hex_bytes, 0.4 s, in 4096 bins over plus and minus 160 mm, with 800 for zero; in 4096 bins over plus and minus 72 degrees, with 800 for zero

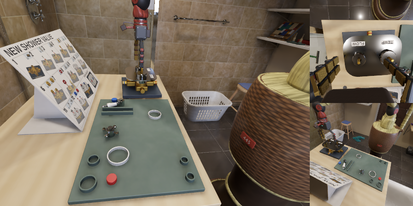R -61 243 813, 1 100 -4, 19 -4 -98, 126. Camera 372, 4 51 86, 100 -8 0

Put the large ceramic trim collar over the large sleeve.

78EA626448157FA7B0287
